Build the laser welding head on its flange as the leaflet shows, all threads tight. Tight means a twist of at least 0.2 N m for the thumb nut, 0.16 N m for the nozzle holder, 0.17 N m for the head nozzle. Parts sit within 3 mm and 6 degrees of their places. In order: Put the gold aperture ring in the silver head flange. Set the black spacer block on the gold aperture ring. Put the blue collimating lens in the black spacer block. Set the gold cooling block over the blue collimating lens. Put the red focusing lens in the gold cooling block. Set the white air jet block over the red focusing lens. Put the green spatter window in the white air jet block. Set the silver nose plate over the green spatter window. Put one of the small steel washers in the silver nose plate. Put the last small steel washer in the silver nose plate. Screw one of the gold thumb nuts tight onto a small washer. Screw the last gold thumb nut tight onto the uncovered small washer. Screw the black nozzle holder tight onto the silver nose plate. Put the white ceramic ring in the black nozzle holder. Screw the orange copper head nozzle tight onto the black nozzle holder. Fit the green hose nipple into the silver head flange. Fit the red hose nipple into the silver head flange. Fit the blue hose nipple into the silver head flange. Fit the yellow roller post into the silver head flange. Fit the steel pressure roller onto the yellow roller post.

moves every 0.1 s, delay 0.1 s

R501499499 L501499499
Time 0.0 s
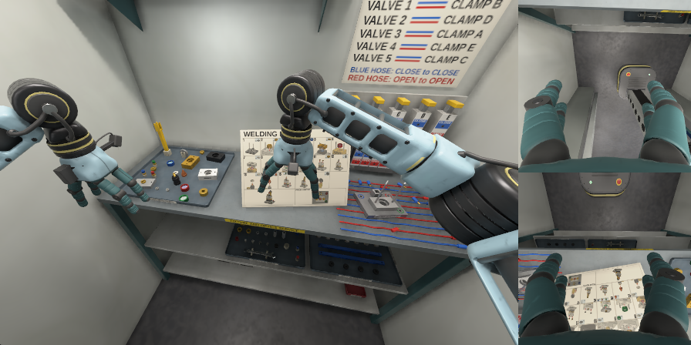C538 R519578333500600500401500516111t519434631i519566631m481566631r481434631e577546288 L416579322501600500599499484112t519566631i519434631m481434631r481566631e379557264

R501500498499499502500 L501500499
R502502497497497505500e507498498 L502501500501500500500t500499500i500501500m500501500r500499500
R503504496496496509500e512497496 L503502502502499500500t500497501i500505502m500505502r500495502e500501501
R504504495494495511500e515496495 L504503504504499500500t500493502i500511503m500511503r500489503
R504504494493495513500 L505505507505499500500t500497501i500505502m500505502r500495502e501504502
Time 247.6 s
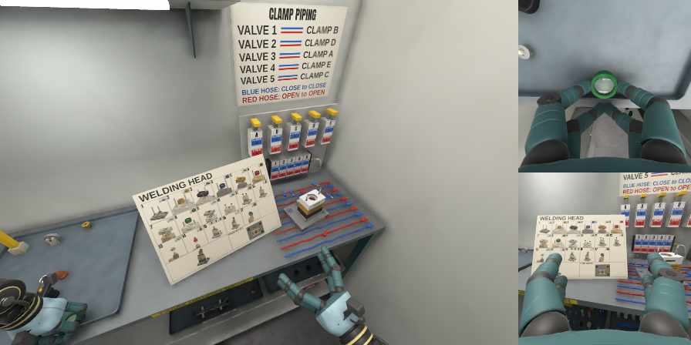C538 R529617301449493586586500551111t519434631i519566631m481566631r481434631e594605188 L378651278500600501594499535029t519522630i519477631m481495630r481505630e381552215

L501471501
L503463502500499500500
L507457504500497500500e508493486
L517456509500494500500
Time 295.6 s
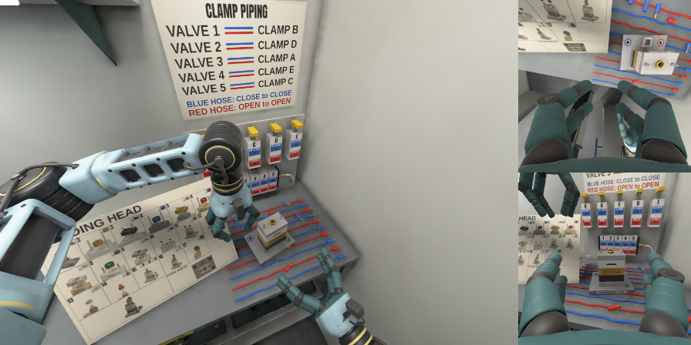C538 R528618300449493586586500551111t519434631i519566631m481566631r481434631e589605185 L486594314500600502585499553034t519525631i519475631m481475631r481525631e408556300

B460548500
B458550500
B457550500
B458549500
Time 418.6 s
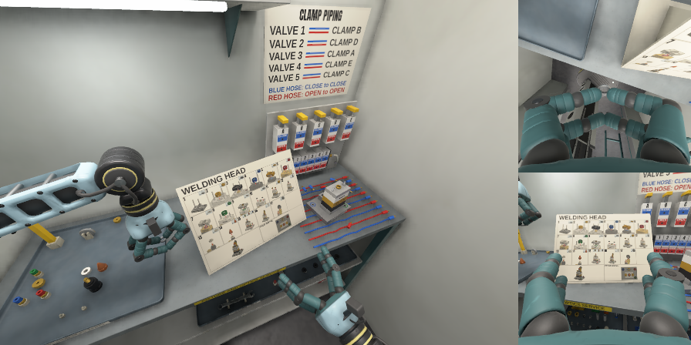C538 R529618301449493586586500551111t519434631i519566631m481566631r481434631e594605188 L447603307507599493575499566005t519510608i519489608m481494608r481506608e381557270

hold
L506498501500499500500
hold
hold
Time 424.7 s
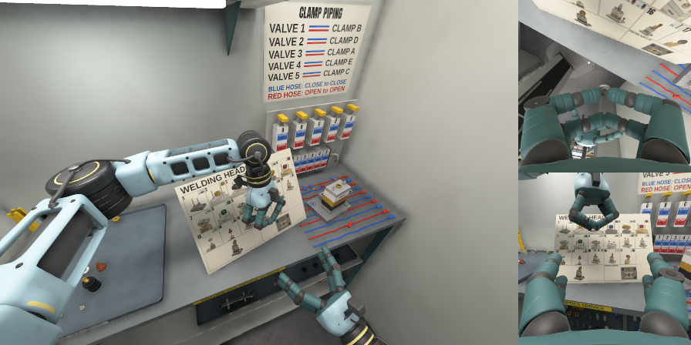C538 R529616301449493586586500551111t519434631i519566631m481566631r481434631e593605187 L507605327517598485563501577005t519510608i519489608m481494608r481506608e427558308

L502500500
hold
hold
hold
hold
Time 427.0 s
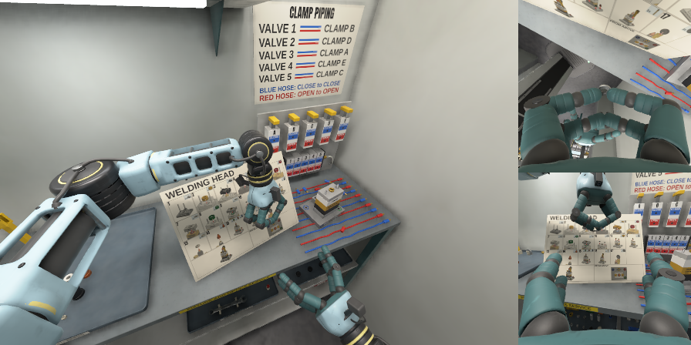C538 R529616301449493586586500551111t519434631i519566631m481566631r481434631e594605188 L508605327517597485563501577005t519510608i519489608m481494608r481506608e428558309

B509490500
B509489500
B509489500
B510489500
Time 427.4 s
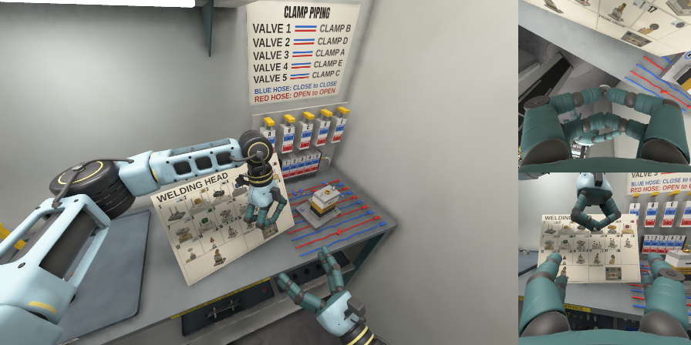C538 R529616301449493586586500551111t519434631i519566631m481566631r481434631e594605188 L508605327517597485563501577005t519510608i519489608m481494608r481506608e428558308

B511489500
B510488501
B510487501
B511487500
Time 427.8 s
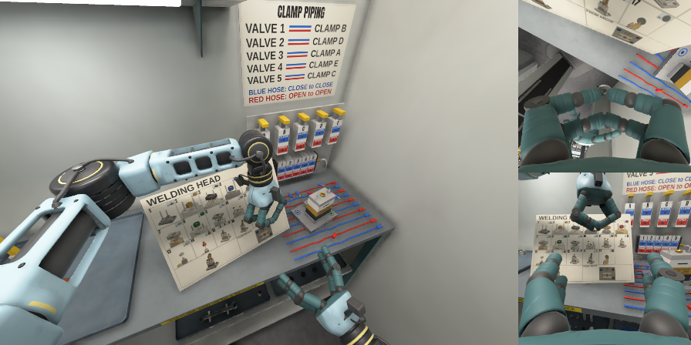C538 R529616301449493586586500551111t519434631i519566631m481566631r481434631e594605187 L508606327517597485563501577005t519510608i519489608m481494608r481506608e428558308

B511487500
B511487500
B511487500
B512487500
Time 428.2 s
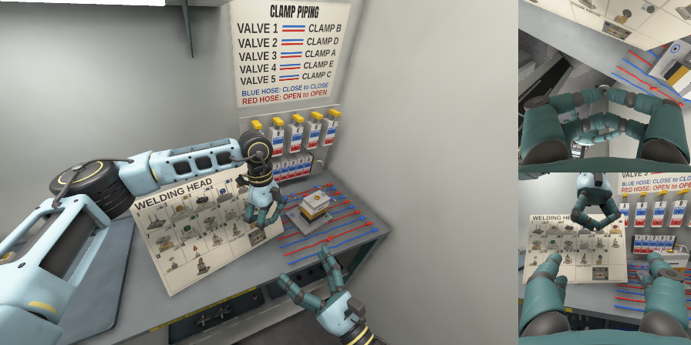C538 R529616301449493586586500551111t519434631i519566631m481566631r481434631e594605188 L508605327517597485563501577005t519510608i519489608m481494608r481506608e428558309

B512487500
B512487500
B511486500
B511486500
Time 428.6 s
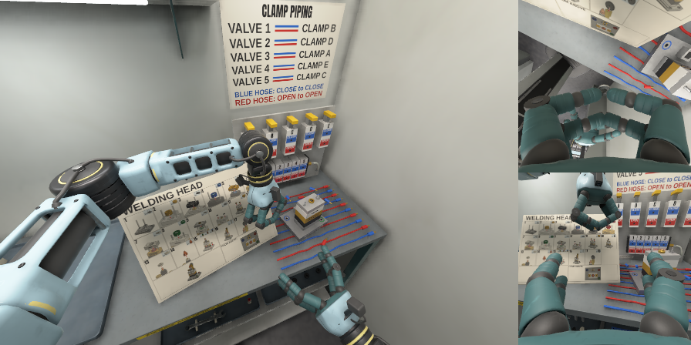C538 R529616301449493586586500551111t519434631i519566631m481566631r481434631e594605188 L508605327517597485563501577005t519510608i519489608m481494608r481506608e428558308

B512486500
B512487500
B512487500
B512486500
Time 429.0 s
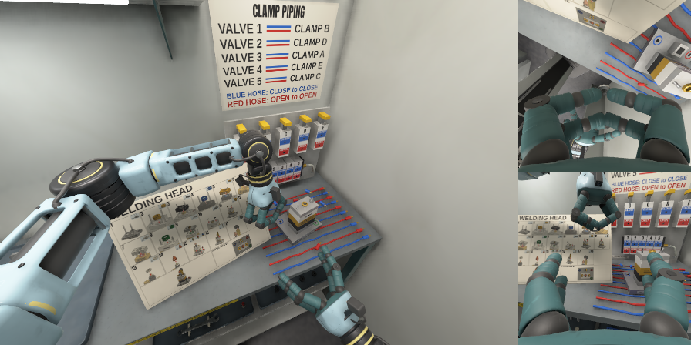C538 R529616301449493586586500551111t519434631i519566631m481566631r481434631e594605188 L508605327517597485563501577005t519510608i519489608m481494608r481506608e428558309

B512486500
B511487500
B511487500
B511487500
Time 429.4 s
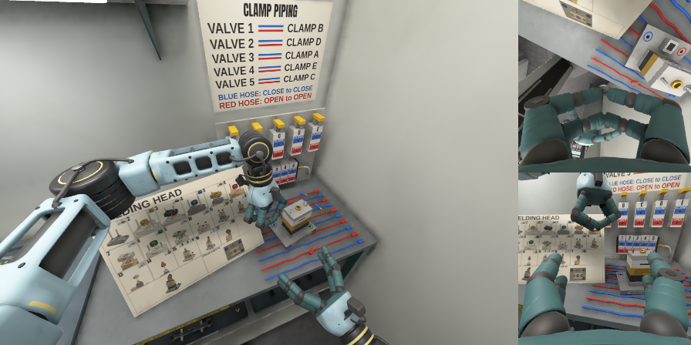C538 R529616301449493586586500551111t519434631i519566631m481566631r481434631e594605188 L508605327517597485563502577005t519510608i519489608m481494608r481506608e428558308

B511487500
B511488500
B510488501
B510488500
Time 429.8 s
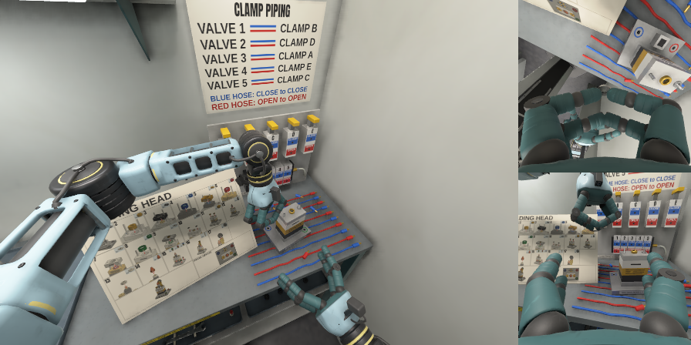C538 R529616301449493586586500551111t519434631i519566631m481566631r481434631e594605188 L508605327517597485563501577005t519510608i519489608m481494608r481506608e428558308

B510488500
B510489500
B509489500
B509489500
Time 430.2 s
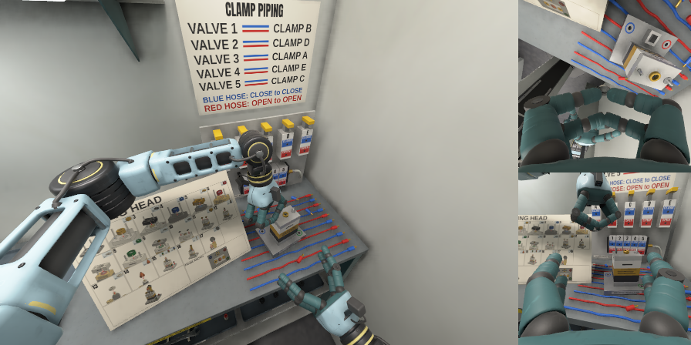C538 R529616301449493586586500551111t519434631i519566631m481566631r481434631e594605188 L508605327517597485563501577005t519510608i519489608m481494608r481506608e428558309

B509490500
B508491500
B508491500
B508491500
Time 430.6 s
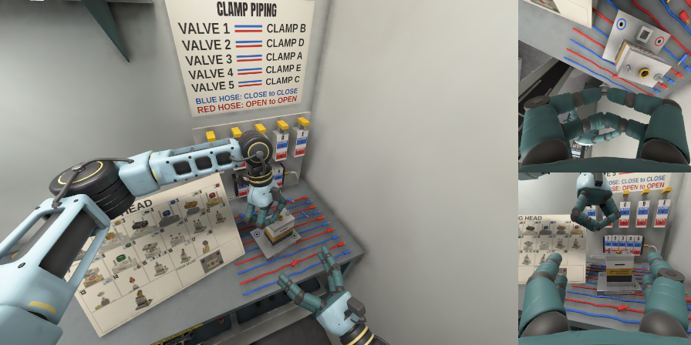C538 R529616301449493586586500551111t519434631i519566631m481566631r481434631e594605188 L508605327517597485563501577005t519510608i519489608m481494608r481506608e428558308

B507492500
B506492500
B506493500
B506493500
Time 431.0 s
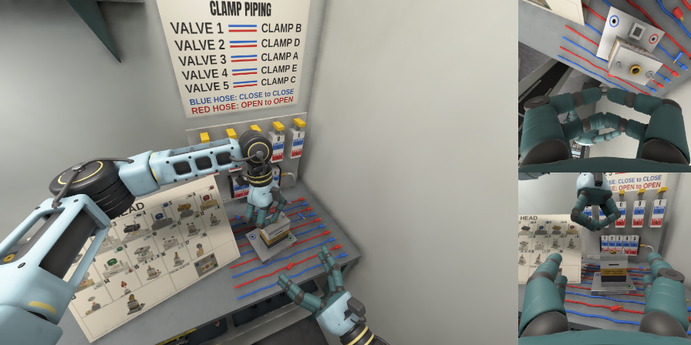C538 R529616301449493586586500551111t519434631i519566631m481566631r481434631e593605187 L508605327517597485563501577005t519510608i519489608m481494608r481506608e427558308

B505494500
B505494500
B504495500
B504496500
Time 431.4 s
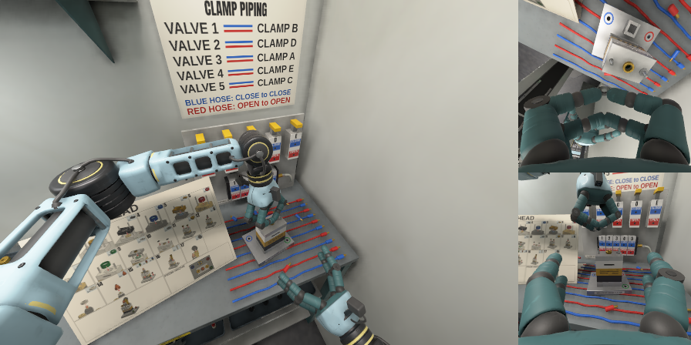C538 R529616301449493586586500551111t519434631i519566631m481566631r481434631e594605187 L508605327517597485563501577005t519510608i519489608m481494608r481506608e428558308

B503496500
B503497500
B502497501
hold
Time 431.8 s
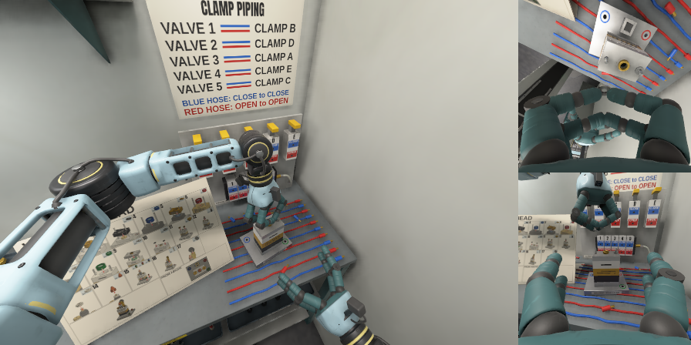C538 R529616301449493586586500551111t519434631i519566631m481566631r481434631e594605187 L508605327517597485563501577005t519510608i519489608m481494608r481506608e427558308

B501499500
hold
hold
hold
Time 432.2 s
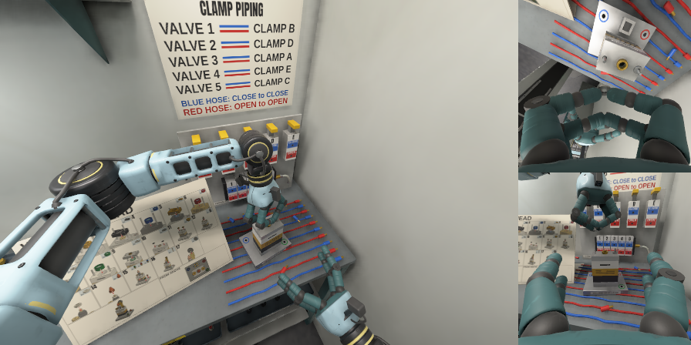C538 R529616301449493586586500551111t519434631i519566631m481566631r481434631e594605187 L508605327517597485563501577005t519510608i519489608m481494608r481506608e427558308

hold
L499501499
L499502499
L498504500
L498505500
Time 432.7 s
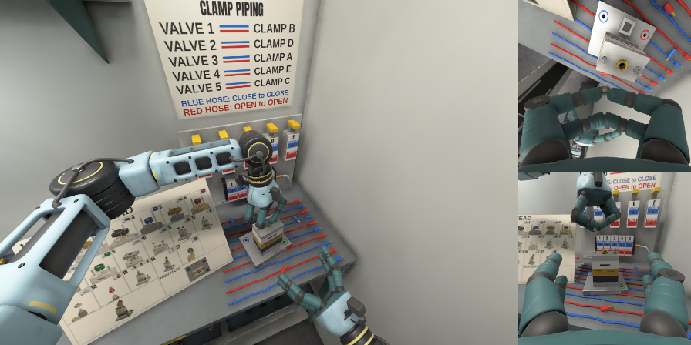C538 R529616301449493586586500551111t519434631i519566631m481566631r481434631e594605187 L508606327517597485563501577005t519510608i519489608m481494608r481506608e427559308

L497506500
L497507500501500500500
L497509500
L497509501
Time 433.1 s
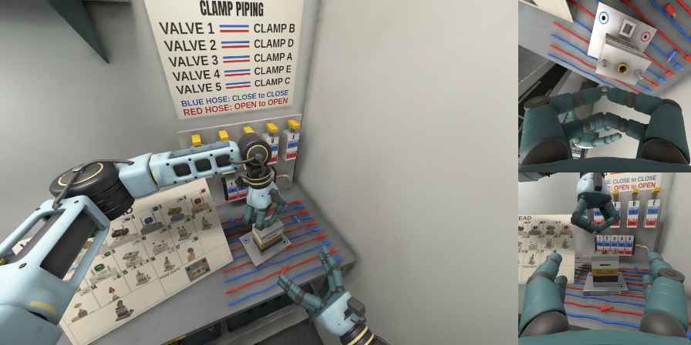C538 R529616301449493586586500551111t519434631i519566631m481566631r481434631e594605187 L507608327517597485563501577005t519510608i519489608m481494608r481506608e426560308

L497510502
L497509502501500500500
L497509501
L497509501
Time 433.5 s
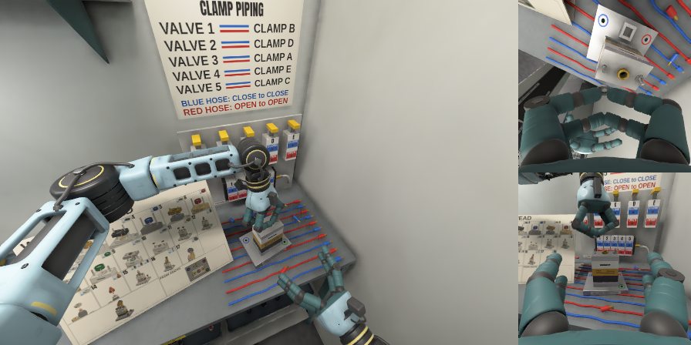C538 R529616301449493586586500551111t519434631i519566631m481566631r481434631e594605187 L506611328517598486563501577005t519510608i519489608m481494608r481506608e426561308

L497509501
L498509501
L498509501
L499509501501500500500
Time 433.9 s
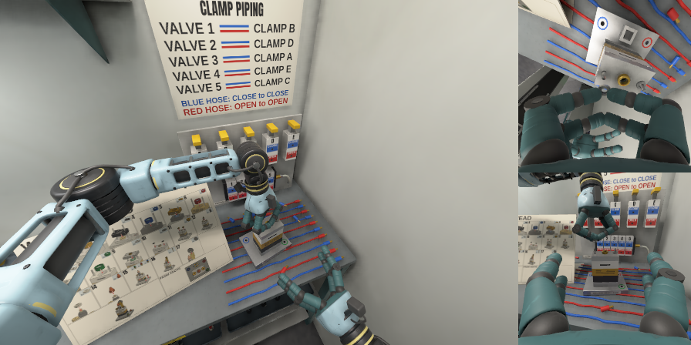C538 R529616301449493586586500551111t519434631i519566631m481566631r481434631e594605187 L506614328517598486563501577005t519510608i519489608m481494608r481506608e426562308

L499509500
L499507499
L499506499
L499504499
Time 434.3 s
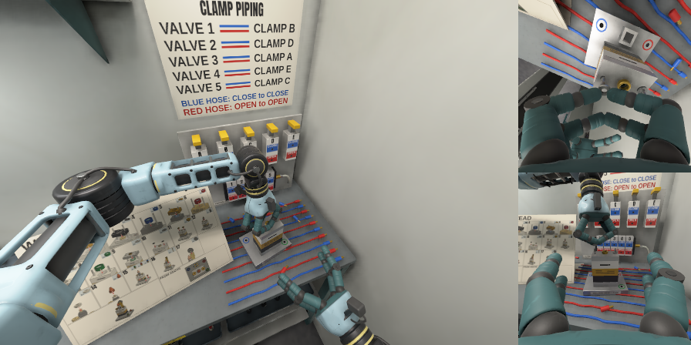C538 R529616301449493586586500551111t519434631i519566631m481566631r481434631e594605187 L505617329516598486563500577005t519510608i519489608m481494608r481506608e426563307

hold
hold
hold
hold
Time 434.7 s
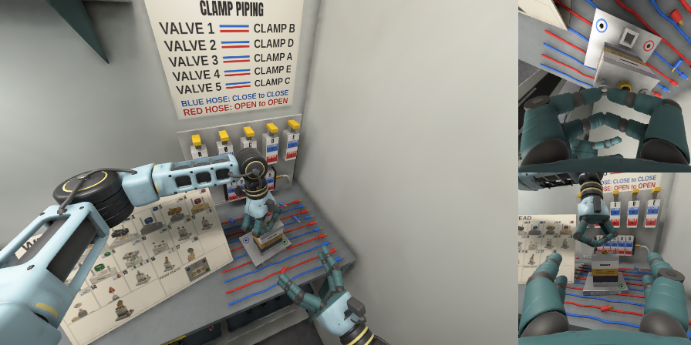C538 R529616301449493586586500551111t519434631i519566631m481566631r481434631e594605187 L505618329516598487563500577005t519510608i519489608m481494608r481506608e425563307

hold
L499500498
L499501497
L500502497
L500502497
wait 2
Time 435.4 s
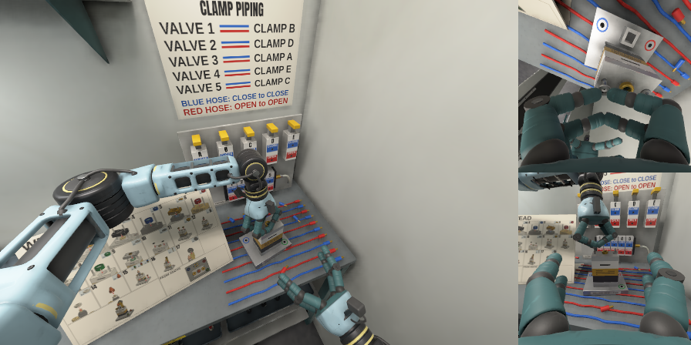C538 R529616301449493586586500551111t519434631i519566631m481566631r481434631e594605187 L505618328516598487563500577005t519510608i519489608m481494608r481506608e425564307

L499500499
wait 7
L500500499
hold
L499501499
L499501500
L499502499
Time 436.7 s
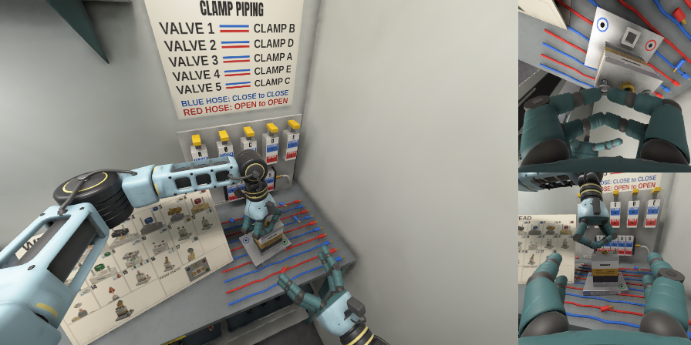C538 R529616301449493586586500551111t519434631i519566631m481566631r481434631e594605187 L505619328516598487563500577005t519510608i519489608m481494608r481506608e425564307

L499502499
hold
L499501499
hold
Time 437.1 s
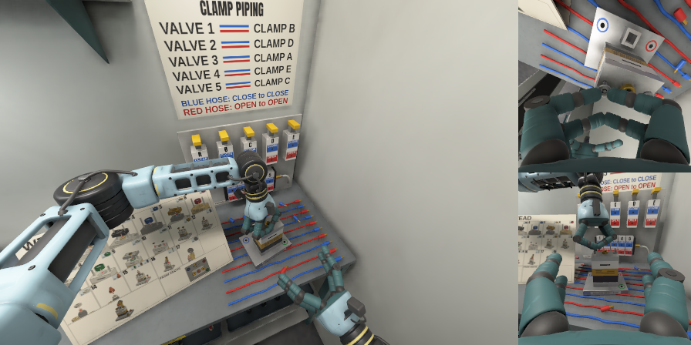C538 R529616301449493586586500551111t519434631i519566631m481566631r481434631e593605187 L505620328516598487563500577005t519510608i519489608m481494608r481506608e425564307

L499501499
hold
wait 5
L498500499
hold
